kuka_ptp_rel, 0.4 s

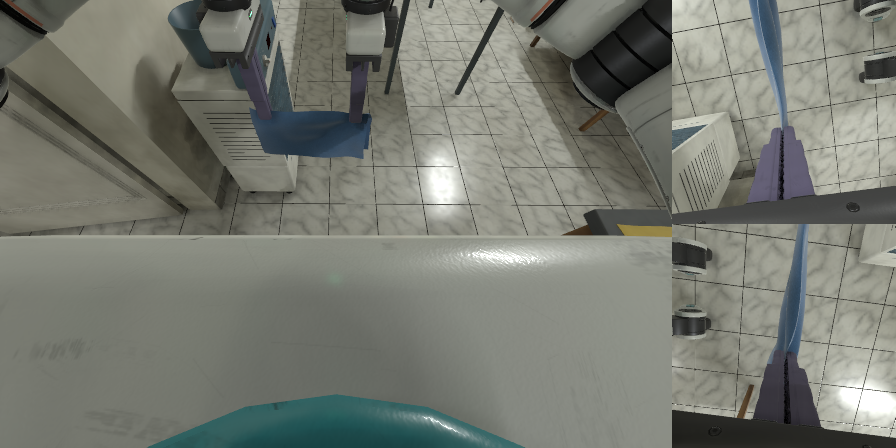R joints 89 12 -76 75 86 -103 -26, 510 -39 945, -1 0 -100, 100 -3 -1, 2. L joints 90 28 -77 83 88 -103 -37, 517 142 945, 0 0 -100, -100 3 0, 2. Torso joints 314. Base. Head 0 66. Camera 130 0 1259, 41 0 -91, 0 -100 0

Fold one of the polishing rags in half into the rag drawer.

R: PTP_REL {A1 0.01, A2 0.02, A3 0.01, A4 0.06, A5 0.01, A6 -0.01, A7 0.04}
R: GRIP(1.0)
L: PTP_REL {A1 0.01, A2 0.02, A3 0.01, A4 0.06, A5 0.01, A6 -0.01, A7 0.04}
L: GRIP(0.2)
SET_base({forward 46.4, left 0.0, turn_left 0.00})
